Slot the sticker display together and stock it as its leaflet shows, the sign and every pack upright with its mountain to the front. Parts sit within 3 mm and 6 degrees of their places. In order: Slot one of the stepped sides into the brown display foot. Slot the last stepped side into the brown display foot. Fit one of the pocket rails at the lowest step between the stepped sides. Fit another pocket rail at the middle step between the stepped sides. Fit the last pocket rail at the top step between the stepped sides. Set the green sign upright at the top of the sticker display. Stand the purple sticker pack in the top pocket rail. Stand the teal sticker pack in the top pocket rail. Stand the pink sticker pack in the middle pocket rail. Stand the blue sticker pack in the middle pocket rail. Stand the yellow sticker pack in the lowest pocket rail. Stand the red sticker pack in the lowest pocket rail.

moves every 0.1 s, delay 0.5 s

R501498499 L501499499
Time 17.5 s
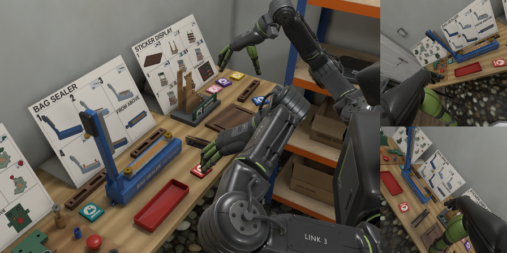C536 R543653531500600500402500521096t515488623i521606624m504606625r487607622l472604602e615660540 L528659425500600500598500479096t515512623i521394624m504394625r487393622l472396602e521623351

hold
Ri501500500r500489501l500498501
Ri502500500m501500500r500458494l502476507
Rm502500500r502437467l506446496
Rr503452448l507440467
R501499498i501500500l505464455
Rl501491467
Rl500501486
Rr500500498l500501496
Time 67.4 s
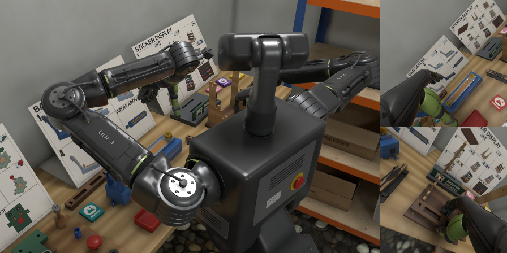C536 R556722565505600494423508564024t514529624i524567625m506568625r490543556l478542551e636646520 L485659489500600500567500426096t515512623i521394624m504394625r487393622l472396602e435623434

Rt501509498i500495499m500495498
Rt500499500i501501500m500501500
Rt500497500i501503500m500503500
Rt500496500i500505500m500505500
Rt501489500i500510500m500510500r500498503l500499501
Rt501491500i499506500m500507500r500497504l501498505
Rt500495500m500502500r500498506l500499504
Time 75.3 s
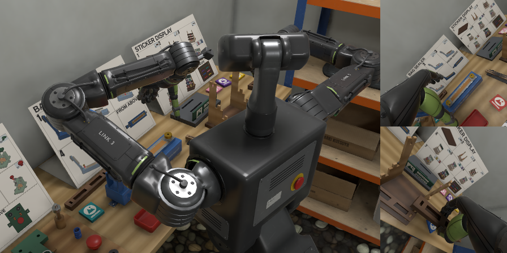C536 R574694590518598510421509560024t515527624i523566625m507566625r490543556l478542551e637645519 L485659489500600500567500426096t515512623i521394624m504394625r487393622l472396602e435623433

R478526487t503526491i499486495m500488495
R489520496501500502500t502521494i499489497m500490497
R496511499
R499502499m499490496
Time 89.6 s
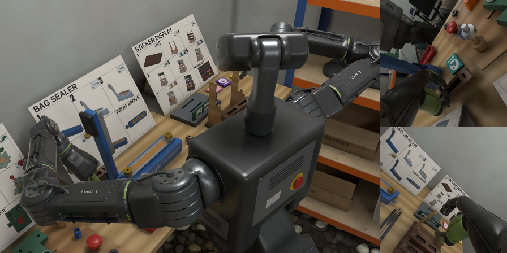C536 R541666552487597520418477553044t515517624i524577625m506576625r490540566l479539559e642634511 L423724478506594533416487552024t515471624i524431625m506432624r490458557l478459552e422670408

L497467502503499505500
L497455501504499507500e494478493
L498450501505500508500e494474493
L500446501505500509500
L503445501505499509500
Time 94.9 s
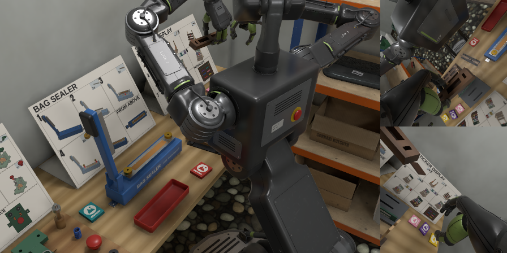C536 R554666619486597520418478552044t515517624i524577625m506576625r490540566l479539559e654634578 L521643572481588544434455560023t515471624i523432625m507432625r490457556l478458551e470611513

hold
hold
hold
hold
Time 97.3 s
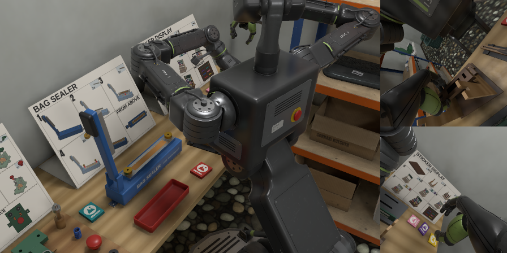C536 R554666620486597520418477552044t515517624i524577625m506576625r490540566l479539559e655635580 L543698576513595529423491563023t515471624i523432625m507432625r490457556l478458551e470643527

hold
L500501499
L500504500500499499500
L500504500
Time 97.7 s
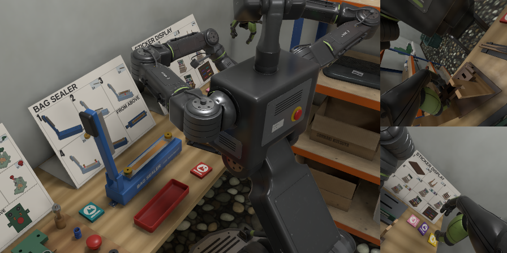C536 R555666620486597520418477552044t515517624i524577625m506576625r490540566l479539559e655634580 L543700576513595529423491563023t515471624i523432625m507432625r490457556l478458551e469646527

hold
hold
hold
hold
Lt505467485i498521492m499517493
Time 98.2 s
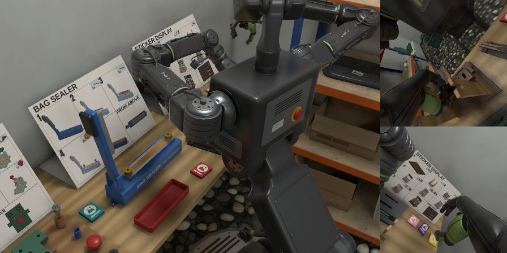C536 R555666620486597520418477552044t515517624i524577625m506576625r490540566l479539559e655634580 L543701576513595529422492563023t515471624i523432625m507432625r490457556l478458551e469647527

hold
L500501498
L500503498499500500500
L499504498
L500504498e501508501
L500502498
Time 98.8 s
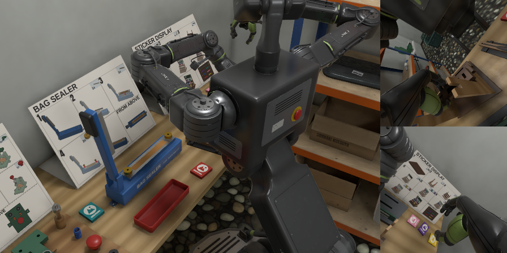C536 R555666620486597520418477552044t515517624i524577625m506576625r490540566l479539559e655634580 L543701577513595529422492562023t516471624i524432625m507432625r490457556l478458551e469648527

hold
hold
hold
hold
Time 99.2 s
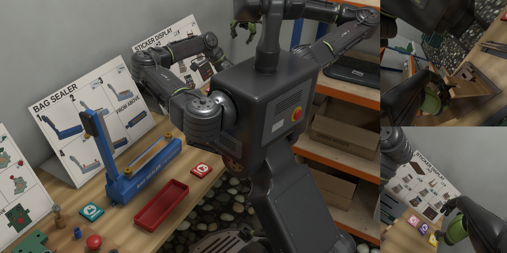C536 R555666620486597520418477552044t515517624i524577625m506576625r490540566l479539559e655634580 L543703576513595528422492562023t516471624i524433625m507433625r490457556l478458551e469649527

L500505499501500500500
L500511498502500500500
L500508498
hold
hold
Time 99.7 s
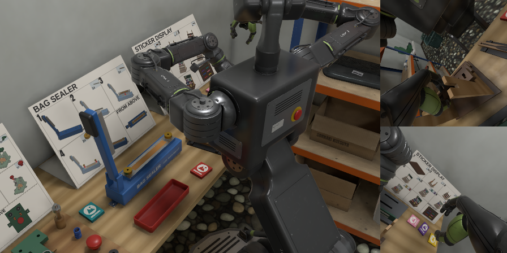C536 R555666620486597520418477552044t515517624i524577625m506576625r490540566l479539559e655634580 L543704576513595528422492562023t516471624i524433625m507433625r490457556l478458551e469650527

Lt502482494i498510497m499508497
Lt500499500i500501500m500501500
Lt500502500i500498500m500498500
Lt500503500i500496500m500496500
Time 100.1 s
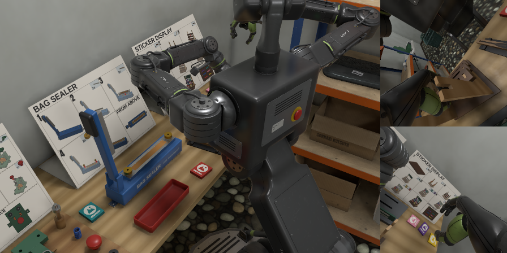C536 R555666620486597520418477552044t515517624i524577625m506576625r490540566l479539559e655634580 L543707576513595529422492562023t516471624i524433625m507433624r490457556l478458551e469652527

Lt500510500i500490500m500490500r500501502l500501501
Lt500511500i500491500m500491500r500500504l501502505
Lt500507500i500497500m500496500r500501504l500501503
Lt500501500r500503504l501501505
L500493498r500503504l500500503
L499481498r500501505l500500502
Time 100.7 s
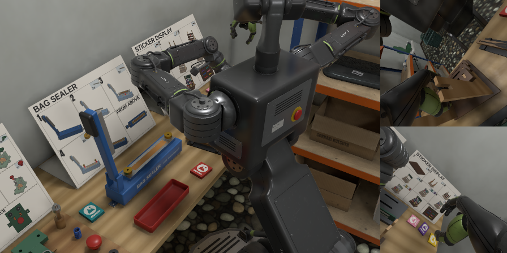C536 R555666620486597520418477552044t515517624i524577625m506576625r490540566l479539559e655634580 L543707576513595529422491562029t516475624i524430625m507430625r490457556l478458551e469652527

L495473503l500500502
L488472509500500499500
L479479516501498497500e497494498
L469490523502496495500l501501501e494500496
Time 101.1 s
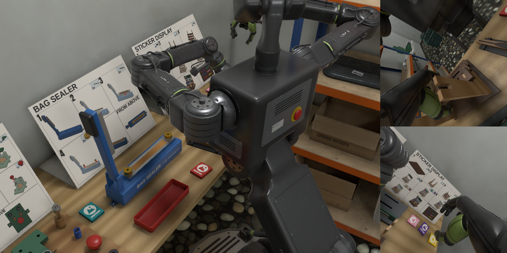C536 R555666620486597520418477552044t515517624i524577625m506576625r490540566l479539559e655634580 L543707576513595529422491562046t515484624i524423625m507423625r490459561l478460555e469652527

L464504524502496493500e492511495
L463518519502496493500
L468525508503496494500
L474530495502497496500
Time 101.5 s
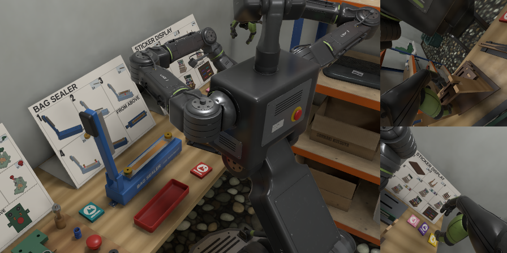C536 R555666620486597520418477552044t515517624i524577625m506576625r490540566l479539559e655634580 L541697578514595529422492562044t516483624i524424625m507423625r490460566l478460558e468649526

L484528489501498498500
L494524492e495512493
L500516497
L501507499
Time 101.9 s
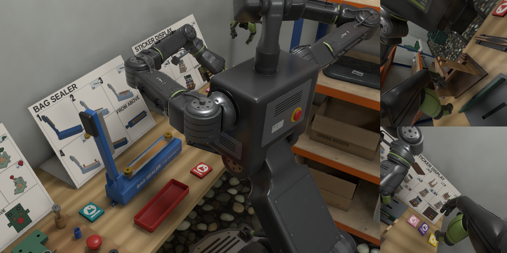C536 R554666620486597520418477552044t515517624i524577625m506576625r490540566l479539559e655635580 L526699588521592533418498558044t516483624i524424625m507423625r490460566l479461559e464653524

hold
hold
hold
hold
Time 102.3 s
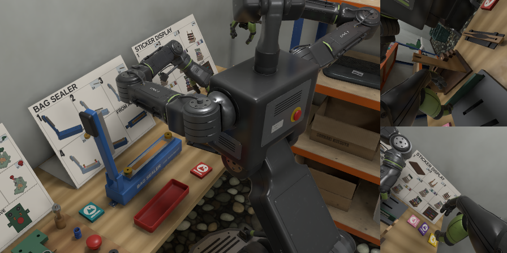C536 R554666619486597520418478552044t515517624i524577625m506576625r490540566l479539559e655634580 L519711586523591535416500555044t516483624i524424625m507423625r490460566l479461559e459661518

L500509499t499495500i500505500m500505500
L501520500501499499500t500497500i500501500m500501500
L501523499t501484498i499507499m500506499r500500498l500500499
L500518498t500497500i500504500m500504500r500500501l500500501
L500510498t499498501m500504501r500500501l500500501
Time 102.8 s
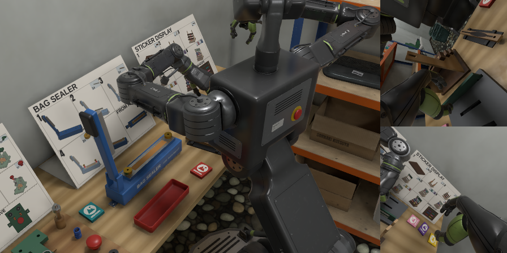C536 R555666620486597520418477552044t515517624i524577625m506576625r490540566l479539559e655633580 L519713586523591535416500555044t516483624i524424625m507423625r490460566l479461559e459662518

Lt499501501i500503501m500503501r500500501
Lt500499500i500501500m500501500
Lt502483495i499508498m499508497r500500498l500500498
Lt500496500i500505500m500505500r500500499l500500499
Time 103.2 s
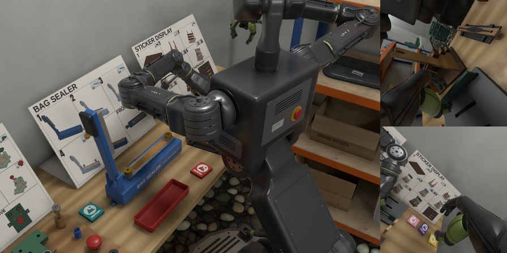C536 R555666620486597520418477552044t515517624i524577625m506576625r490540566l479539559e655634580 L519720587524590536416501554034t516476624i523427625m507426625r490460565l479461559e460667518

hold
Lt499503502i501502501m500502501r500500501l500500501
L500499499t500499500i500504500m500504500
Lt500496500i500505500m500504500
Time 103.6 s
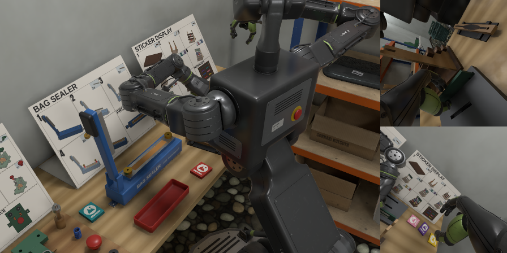C536 R554666620486597520418477552044t515517624i524577625m506576625r490540566l479539559e655634580 L519723586524590536416500554027t515474624i523432625m507431625r490460566l479461560e460669518

Lt500496500i500505500m500504500
Li500505500m500504500
Lt500497500i500505500m500504500
Lt500496500i500506500m500504500
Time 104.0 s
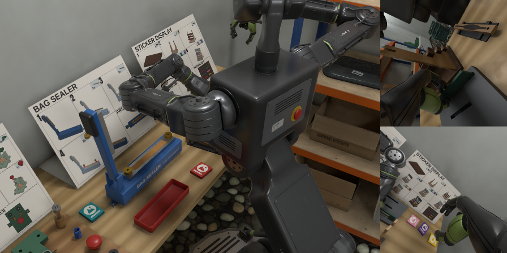C536 R555666620486597520418477552044t515517624i524577625m506576625r490540566l479539559e655634580 L519723586524590536416500554017t515469624i524437625m506437625r490460566l478461559e460668518

Lt499500500i500502500m500505500
L500498499t500501500i500500499m500505500
L499491499t500494498i499505498m500501499
L499484499t501485496i498508498m500502498r500500497l501500498e498488502
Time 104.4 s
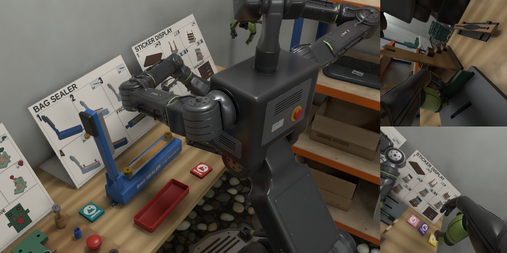C536 R555666620486597520418477552044t515517624i524577625m506576625r490540566l479539559e655634580 L519723586524590536416500554007t515465624i524443626m506442625r490460566l478461560e460669518

L500482499t502480493i498510497m499505496
L500483499i497511496m499507496r500500497l501500497
L500489499i497512495r500500497
Lm500508496r500500497l501500498
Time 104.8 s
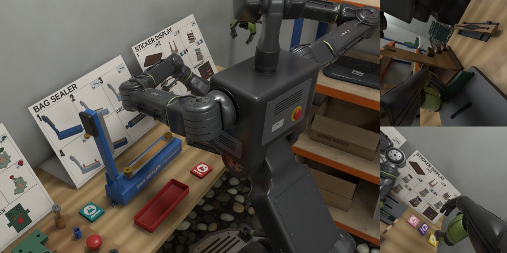C536 R555666620486597520418477552044t515517624i524577625m506576625r490540566l479539559e655634580 L519723586524590536416501554004t515466625i524446626m506447626r490460566l478461560e460668518

Lr500500497l501500498
hold
Li497510496r500499497l500500498
hold
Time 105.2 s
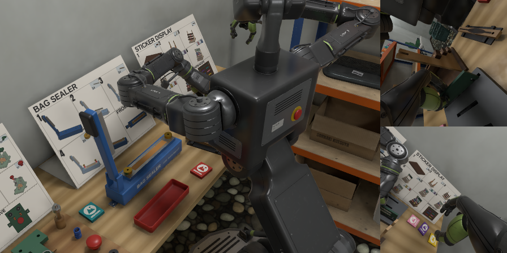C536 R555666620486597520418477552044t515517624i524577625m506576625r490540566l479539559e655634580 L519716587524590536416500554001t515462624i524447626m506446625r490460563l479461557e459664518

L500496499r500499498l500500498
L499486500500501500500
L498473501499501501500
L500462502499501501500t503483494r500499499l500499499
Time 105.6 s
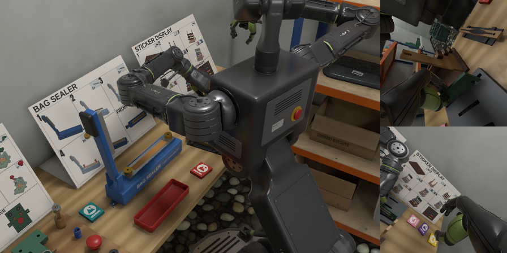C536 R554666620486597520418477552044t515517624i524577625m506576625r490540566l479539559e655634580 L519715587524590536416501554001t515463624i525448626m507446625r490460560l479461554e459664518

L503456501498502500500e506475509
L506453500498502499500e507473509
L509451499498502499500r499499499l500499499e508474507
L512451497498502499500e510475507
